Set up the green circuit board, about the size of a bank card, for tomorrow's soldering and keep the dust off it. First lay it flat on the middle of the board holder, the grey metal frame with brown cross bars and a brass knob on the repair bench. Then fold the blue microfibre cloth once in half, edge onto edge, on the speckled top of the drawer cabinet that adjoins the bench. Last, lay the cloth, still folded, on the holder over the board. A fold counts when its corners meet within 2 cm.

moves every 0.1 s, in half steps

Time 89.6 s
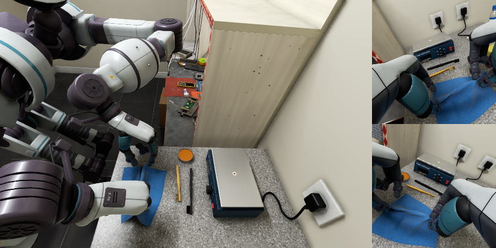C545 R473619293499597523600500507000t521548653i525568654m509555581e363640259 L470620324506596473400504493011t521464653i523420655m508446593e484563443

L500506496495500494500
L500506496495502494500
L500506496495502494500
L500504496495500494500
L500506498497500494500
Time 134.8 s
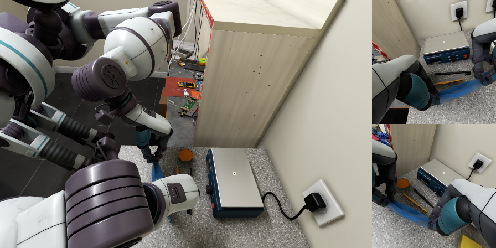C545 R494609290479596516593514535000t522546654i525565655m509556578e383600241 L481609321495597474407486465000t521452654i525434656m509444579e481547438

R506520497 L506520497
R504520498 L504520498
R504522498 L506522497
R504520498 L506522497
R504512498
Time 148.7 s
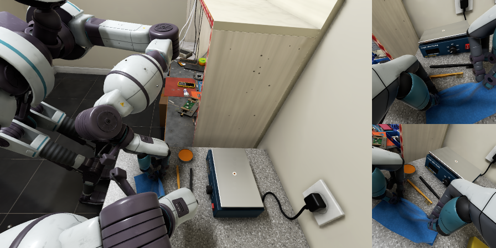C545 R494625289474596512587517547000t522546654i525565655m509556578e385610244 L483630318509597478410498457000t522451653i524432656m509446586e481565429

Lm500500496
Lm500500496
Lm500500496
Lm500499497
Lm500499498
Lm500499499
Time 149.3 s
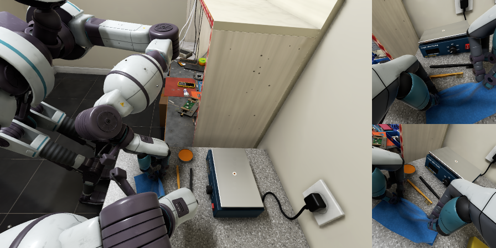C545 R494625289474596512587517547000t522546654i525565655m509556578e385610244 L483630318509597478410498457000t522451653i524432656m509445579e481565429

hold
hold
L500490500498500502500
L498480500498502504500
L498474500497502506500
L496474500497502506500
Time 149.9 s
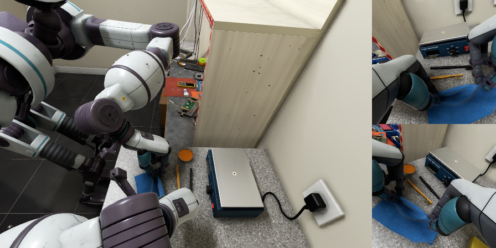C545 R494625289474596512587517547000t522546654i525565655m509556578e385610244 L482626318506597476410495457000t522451653i524432656m509444579e481564430

L498484500
hold
hold
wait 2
L500498500
hold
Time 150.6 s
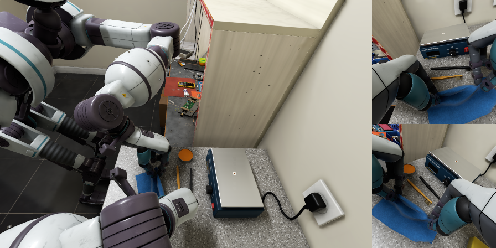C545 R494625289474596512587517547000t522546654i525565655m509556578e385610244 L482625318505597475410494458000t522451653i524432656m509444579e482564431

hold
hold
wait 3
R496484498500502500500 L496486498498502504500
R492468497500504500500 L492470497497504506500
R485460496 L488462497497506506500e501482508
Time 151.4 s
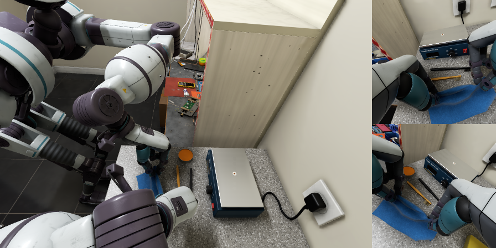C545 R493621288475596512587517545000t522546654i525565655m509556578e384608244 L481621318501597474409490460000t522451653i524432656m509444579e482563432

R479462494500502500500 L481462496497506506500e499462506
R473462491500504500500 L475462493499504506500e494442501
R468462487e490500499 L468460487499504506500e487428493
R462460486500502502500e486508502 L462460486499504506500e485428490
R458460487500504502500 L460460486499504506500e487448489
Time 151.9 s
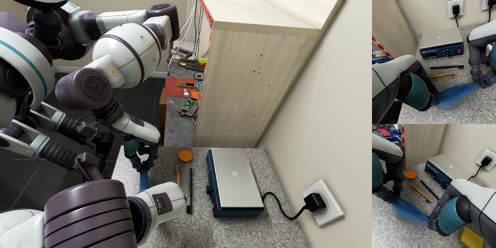C545 R485611286476596513589517543000t522546654i525565655m509556578e381609244 L473611315495596472408485464000t522451653i524432655m509444579e480548431

R460462488 L462462488498502504500e487454489
R467468490500502502500 L469470489498502504500e485450492
R481480492 L481480494e487458495
R492494497
hold
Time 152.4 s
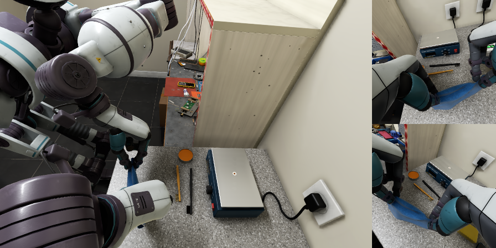C545 R479605284475596514589517541000t522546654i525565655m509556578e379612244 L467605313493596472408483465000t522451653i524432655m509444579e477538429

hold
hold
hold
hold
hold
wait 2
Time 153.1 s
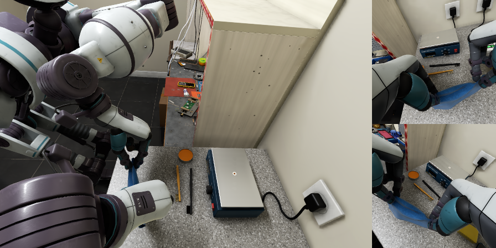C545 R479605284475596514589517541000t522546654i525565655m509556578e379611244 L467605313493596472408483465000t522451653i524432655m509444579e477539429

hold
hold
hold
hold
hold
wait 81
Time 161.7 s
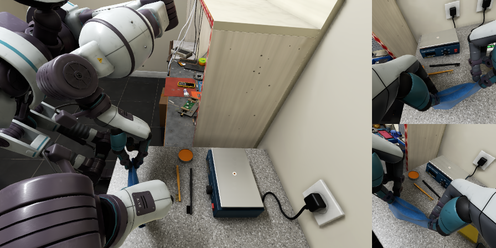C545 R479605284475596514589517541000t522546654i525565655m509556578e379611244 L467605313493596472408483465000t522451653i524432655m509444579e477539429

R503498526500504500500 L507498525500504500500
R506496552500506500500 L514496553500506500500
R511492577498508500500 L521492582498508500500
R512490591500512500500 L525490596500510500500e518492605
R511490597500512498500 L525490602500512502500e513490615
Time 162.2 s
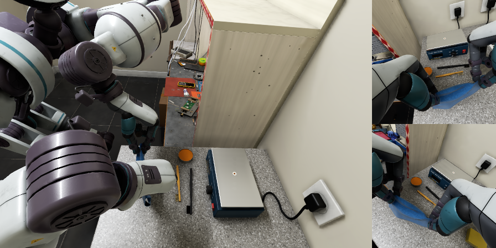C545 R481604298476596514592518536000t522546654i525565655m509556578e381605242 L471604328492596472406483470000t522451653i524432655m509444579e480538446

R509492596500512498500 L523490598500512502500
R510492589502512500500 L522492590500512502500
R511492583502510500500 L521492584502510500500
R509494567502508498500e509412489 L518494570502508500500e495498581
R505494546502508498500e516464498 L512496551500506500500
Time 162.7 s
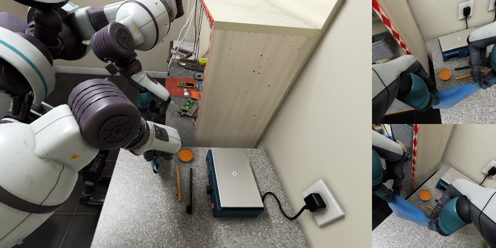C545 R484602320477596515594518527000t522546654i525565655m509556578e384581238 L477602351489596473404483480000t522451653i524432655m509444579e481539473

R504496534e527522505 L508498533500504502500
R507498529504504500500e540546512 L509500527502504502500
R505500530502504500500e540554514 L511500529
R504500532500504500500e542548515 L509500531500504500500
R502498538500504500500 L508496537500504500500
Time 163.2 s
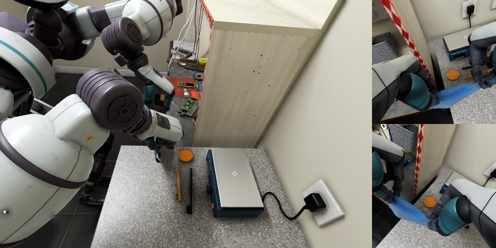C545 R485602329478596518596517523000t522546654i525565655m509556578e394591241 L479602360488596474403483483000t522451653i524432655m509444579e480539483

R507498560500506500500 L513498561500508500500
R509498582500510500500 L519500584500510500500
R511500597498512500500 L523504600500512502500e468516614
R509502600498512500500 L523504602500512502500e461514617
R507504598500512498500 L521502596500512500500
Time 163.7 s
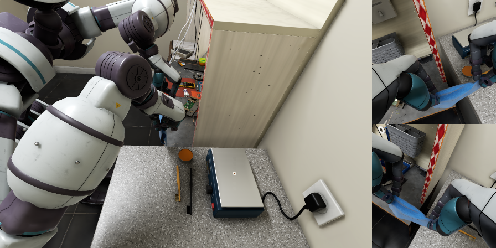C545 R487602349480596520597518515000t522546654i525565655m509556578e417604252 L484602381485596475402483492000t522451653i524432655m509444579e474543508

R506506594500512498500 L520506594500512500500
R506508594500512498500e589504555 L520508594500512500500e447528606
R507510596500512500500e579482546 L521510596500512500500e441526603
R504510594500512498500e575472544 L520510594500512500500e436528598
R504512594500512498500e578472552 L519512595500512498500e432530594
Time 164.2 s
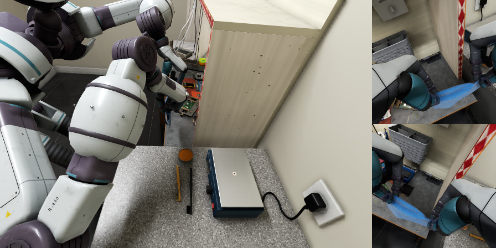C545 R489604375483596522599516504000t522546654i525565655m509556578e440605266 L489604406483596477401483503000t522451653i524432655m509444579e459550535

R504514592500512498500e576468552 L518514593500512498500e427530589
R504516594500512500500e574462554 L518516593500512500500e425530583
R504516594500512498500e573460560 L518518593500512500500e424528577
R504516594502512498500e570456565 L519516595498512500500e421528571
R504516594502512498500e569466575 L519516595498512500500e421526565
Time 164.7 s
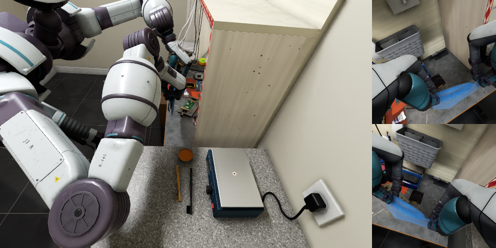C545 R490608400487596523599516493000t522546654i525565655m509556578e460595282 L494608430482596478402484514000t522451653i524432655m509444579e440558556

R504516594500512498500e567462577 L518516593500512498500e422524557
R504516594500512498500e563450580 L518516591500512498500e425522551
R504516594500512498500e560450584 L518516593500512500500e429522546
R502516594500512498500e556452586 L518516593500512500500e432520542
R506516594500512498500e550456589 L520518590500512498500e437518535
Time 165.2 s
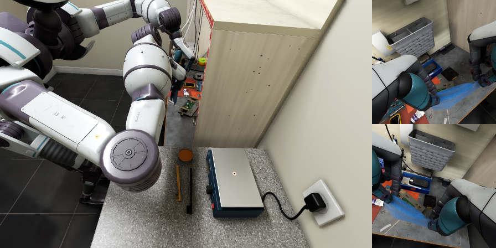C545 R491613425490597524597514482000t521546654i525565655m509556578e477583304 L499612455480596480404485525000t522451653i524432655m509444579e420564569

R516522587500514498500e542466586 L529524583500514498500e453516525
R524530574500516498500e532466575 L542530568498516498500
R536538538500516496500e517480544 L556538532498516496500
R547540505499516494500e505502509 L564542499500514496500
R546538483502514496500e497516488 L560536477500512496500
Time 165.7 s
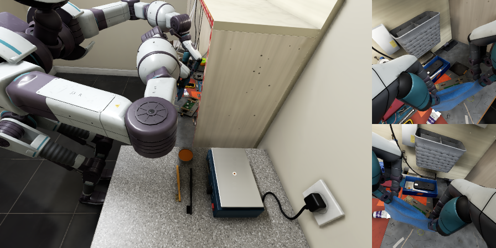C545 R499621439496597524594512469000t521546654i525565655m509556578e484577320 L510621468480596482408488538000t522451653i524432655m509444579e417568571

R540530477502510496500 L549528474500510496500
R521514486 L527516485
R506504495
hold
hold
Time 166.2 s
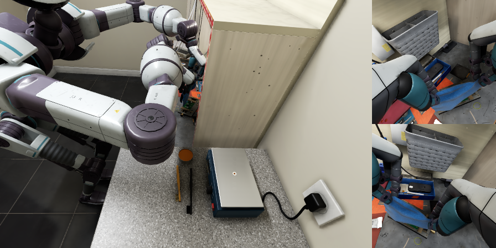C545 R504625437499597525593510465000t521546654i525565655m509556578e483579318 L517625465480596483410489542000t522451653i524432655m509444579e423569568

hold
L502500500
R500500500
R500500500 L500500500
hold
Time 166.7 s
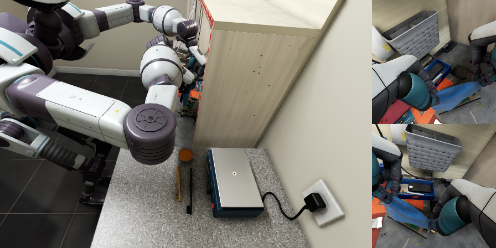C545 R504625436499597525593510465000t521546654i525565655m509556578e483579318 L517625465481597483410489542000t522451653i524432655m509444579e423569568

hold
hold
hold
hold
hold
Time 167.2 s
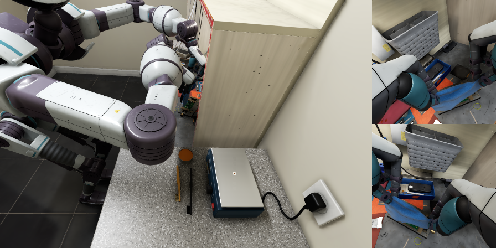C545 R504625436499597525593510465000t521546654i525565655m509556578e483579318 L517625465481597483410489542000t522451653i524432655m509444579e423569568

hold
hold
hold
hold
hold
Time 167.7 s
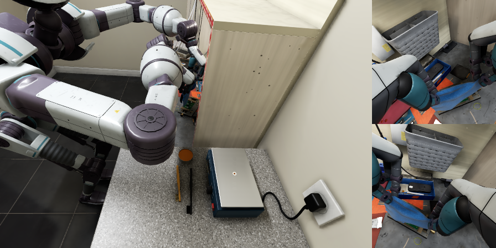C545 R504625436499597525593510465000t521546654i525565655m509556578e483579318 L517625465481597483410489542000t522451653i524432655m509444579e423569568

hold
hold
hold
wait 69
R502502498 L502500498
R517506490498500496500 L517506490497500494500
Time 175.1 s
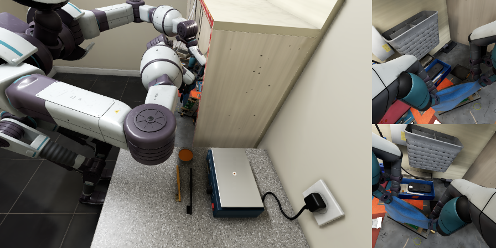C545 R505625436499597525593510465000t521546654i525565655m509556578e483579318 L518625464481597482410490542000t522451653i524432655m509444579e424569568

R532512480495500491500 L534512480495500491500
R544516475494500487500 L544518475495500489500
R545518473496500486500 L545518473494500487500
R543520471494502485500e492498479 L541520473492500485500e519510490
R537520474494500485500e492498485 L538520476492500485500
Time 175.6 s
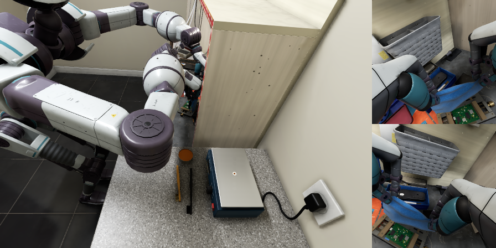C545 R516629429511597520593497464000t521546654i525565655m509556578e481579313 L529629457492597477410502543000t522451653i524432656m509444579e429573565

R525522485497500488500e495504491 L527522485495500489500
R511528493e497512494 L511530493497500492500
R496530500 L496530502
R487526508500500498500 L487526508
R479522510 L481524510
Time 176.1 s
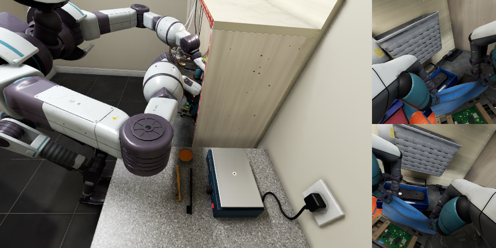C545 R517636429515597519593493464000t521546654i525565655m509556578e480582313 L530636457496597475410507543000t522451653i524432656m509444579e429576564

R477522511 L477524513
R477522513 L477522513
R477522513 L477520513
R475522513e504510520 L477522513
R475522513500500498500 L477520513500500498500
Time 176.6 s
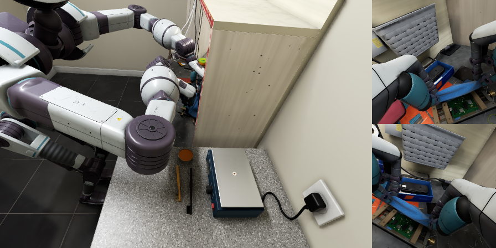C545 R511642432515597519593492464000t521546654i525565655m509556578e481586316 L524642460496597475410507542000t522451653i524432656m509444579e424578568

R477520513 L477520513
R477520513 L475520513
R477520513498500500500 L477522513
R475522513 L477522513498500500500
R477520513 L477520513
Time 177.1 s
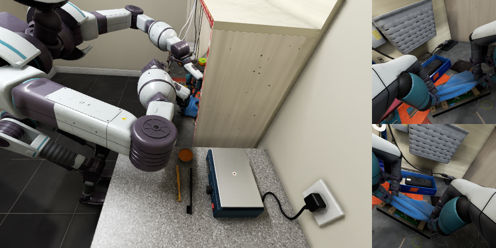C545 R505648435516597518593492464000t521546654i525565655m509556578e482590320 L518647463497597474410509542000t522451653i524432656m509444579e418579571

R479518512e504508518 L477518513
R487512508 L485512508
hold
hold
hold
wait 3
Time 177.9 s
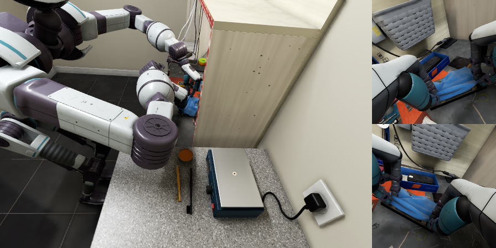C545 R503649436516597518593491464000t521546654i525565655m509556578e483592323 L515649465497597474410508542000t522451653i524432656m509444579e415580572

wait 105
R498500500 L498502500
R494502503t501510497i502490497m500500502 L496502502t501491497i502509497m500500502
R492502503t501501498i500502499m500500507 L494502505t500501499i500500499m500501507
R492502503t500493500i498514501m500499513 L494502505t500509500i499492499m500501512
R494500503t500492500i498515500 L494500503t499511500i498490499m500501511
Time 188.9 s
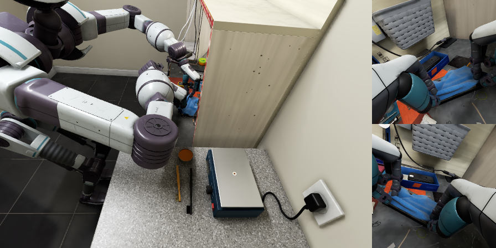C545 R501650437516597518593491464000t521543653i524571656m509554589e483592323 L514650465497597474410509542000t522456653i524428654m509446589e414580572

R494500505t500492500i498513499m500500507 L494500503t500510500i499490500
R494498505t500496500i499505499 L494498503t500504500i500495500
R494494503t500499500i500501500 L494494505i500499500
R496480500500500502500i500499500 L496480502502500502500
R498468500502500504500 L498468500502500504500e504480500
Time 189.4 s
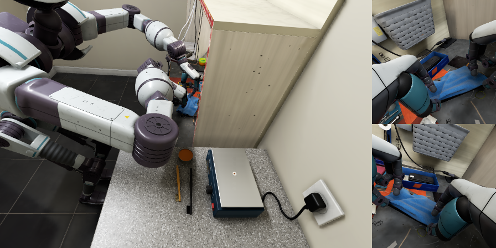C545 R500647437515597518593492464009t521537653i523579655m509555593e483592324 L513647466496597475410508542008t522462653i524421654m509446593e412580573

R498462500503500506500 L498462500503500506500
R496460498503500506500t500499500i500501500e501476494 L496460502503500506500t500503500i500497500
R489456495503500508500t500495500i499505500e501474490 L495458507503500508500t500506500i499494500
R483450492503500512500t500492500i499508500e498480486 L493454511505500509500t500509500i499491500
R474448487506500513500t500492500i499508500e498468478 L490448515506500513500i499493500
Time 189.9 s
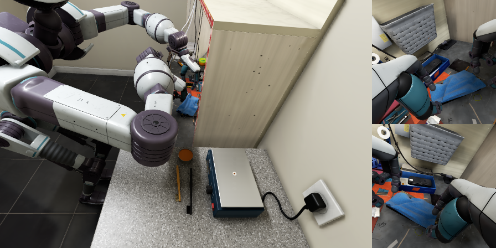C545 R497636436507597521593501464018t521531653i523585655m509555593e483587322 L511636468490597478409500542019t521469653i523414654m509446593e412574573

R470444483506500513500e499436474 L488440517508500515500
R470448485506500513500e498442478 L486446518508500515500t500502500
R475458489503500512500e496468482 L489456513505502511500
R487478493501500508500 L495476509
L500492504500500504500
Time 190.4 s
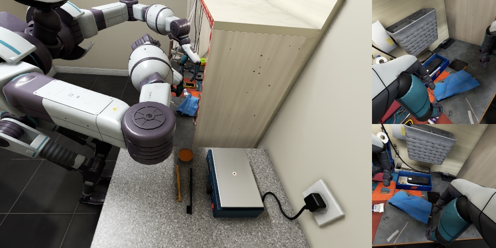C545 R490625434499597525593510464023t521528653i522588655m509555593e482577317 L508625472481597482410490542023t521472653i523412654m509446593e413570573

R500502500
hold
R502502500t500503500i500497500
R518516498500498498500
R538534496500496496500
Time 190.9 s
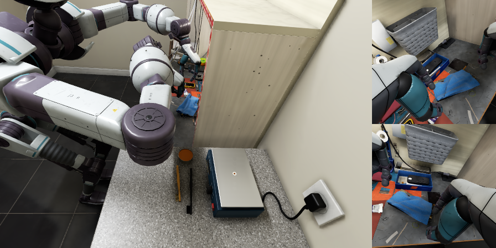C545 R493628433499597524593509465019t521530653i522586655m509555593e482577316 L508625472481596482410490542023t521472653i522412654m509446593e413570573

R551548492497496494500e494516485
R559554491497494492500e492518487
R564556493499494490500e492520485
R560556493499494490500e492522487
R546554495e495522491
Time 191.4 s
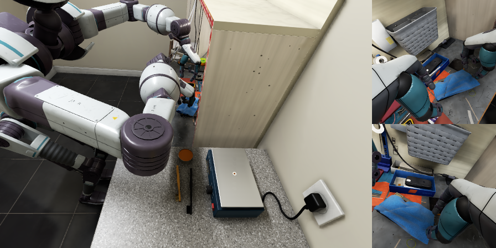C545 R508642431504598522595503470019t521531653i522585655m509555593e481583313 L508625472481596482410490542023t521472653i523412654m509446593e413570573

R534550496500496496500
R518546498
R506540499502500498500
R500532500502500500500
R502520500502500502500
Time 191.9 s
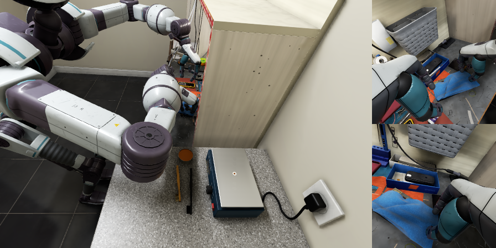C545 R512652431505597522596502471019t521531653i522585655m509555593e479589312 L508625472481596482410490542023t521472653i523412654m509446593e413570573

R502512500
R500504500
Ri500501500
hold
hold
R500506500500500502500i500501500
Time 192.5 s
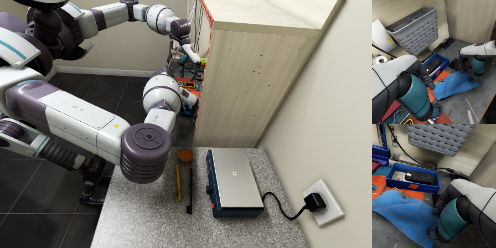C545 R512653431504597523596502471018t521531653i523585655m509555593e479590312 L508625472480596482410490542023t521472653i523412654m509446593e413570573

R502508500500500504500
hold
R500508500
hold
Ri499503501
R498508500500500504500
R500504500503500510500e497496494
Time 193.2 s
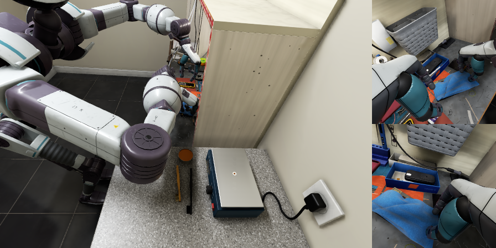C545 R512653431503597523596504471018t521531653i523585655m509555593e479590312 L508625472481596482410490542023t521472653i522412654m509446593e413570573

R504504498506500517500
R500504500504504518500
R494504501504506514500
R490506503501506508500i499503500
R488506503500506504500
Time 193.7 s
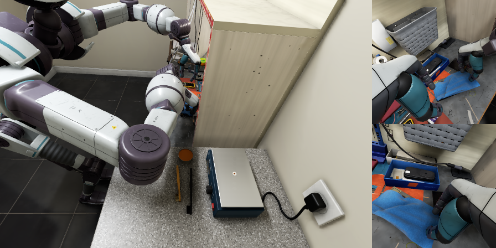C545 R511652431495596526594514468019t521531653i522585655m509555593e479590311 L508625472480596482410490542023t521472653i522412654m509446593e413570573

R487504506498508496500
R489502505495508491500
R489500505495508489500
R489496505495506491500i499500500e510492519 L500500500
R490496503497506494500i500499500
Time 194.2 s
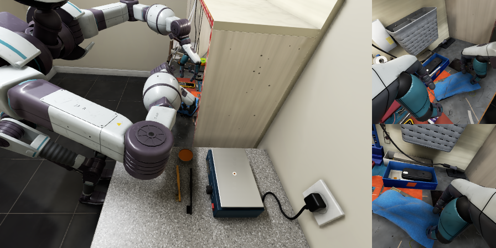C545 R508652432503597523592506462020t521531653i522587655m509555593e480590315 L508625472480596482410489542023t521472653i522412654m509446593e413570573

R492498503500506500500i500498500
R492502503502504504500
R494502503502504504500
hold
R500500500500502502500
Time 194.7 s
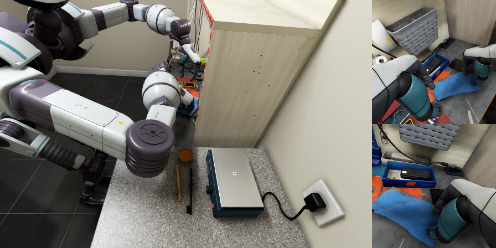C545 R507652433503597524590508458019t521531653i522586655m509555593e481591316 L508625472480596482410490542023t521472653i523412654m509446593e413570573

hold
hold
R500494500500500502500
R502488500500498504500
R508488495500496504500
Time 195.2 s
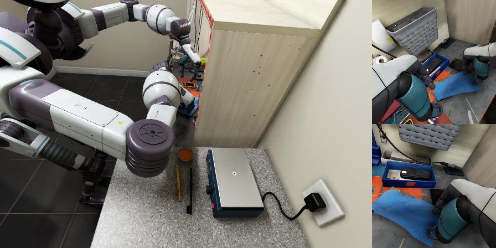C545 R507651433501597524590509458019t521531653i522586655m509555593e481590316 L508625472480596482410490542023t521472653i523412654m509446593e413570573

R513494492500492502500
R517502490502490504500
R515506492505492506500
R509504495503494506500
R504502498
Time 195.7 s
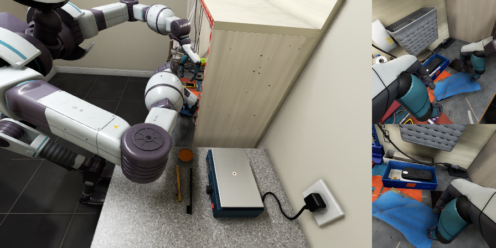C545 R510651431496597526592514464019t521531653i522586655m509555593e479590312 L508625472480596482410490542023t521472653i522412654m509446593e413570573

hold
hold
R502502498505502508500e497496492
R506506497508502515500
R506506497506500513500
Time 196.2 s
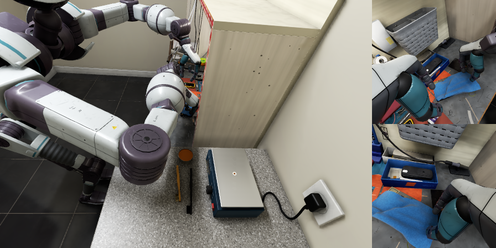C545 R511651431491596528591520464019t521531653i522586655m509555593e478589310 L508625472481596482410490542023t521472653i523412654m509446593e413570573

R502506500503500508500
R496504500500504504500
R492504501500508502500
R488504501500508500500
R488504501500508500500
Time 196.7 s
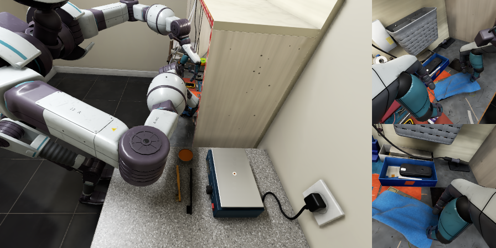C545 R510652431489595530589523461018t521531653i523585655m509555593e478591310 L508625472480596482410490542023t521472653i523412654m509446593e413570573

R486504502500510500500
R488504501500510500500
R492504503
Ri500502500
R498504500498500502500
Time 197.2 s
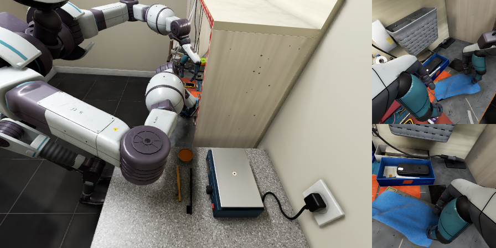C545 R508652431491595531587523456018t521531653i523585655m509555593e479592312 L508625472480596482410490542023t521472653i523412654m509446593e413570573

hold
hold
R498490498500500498500
R498476498498500496500
R495472494497498494500e502480496
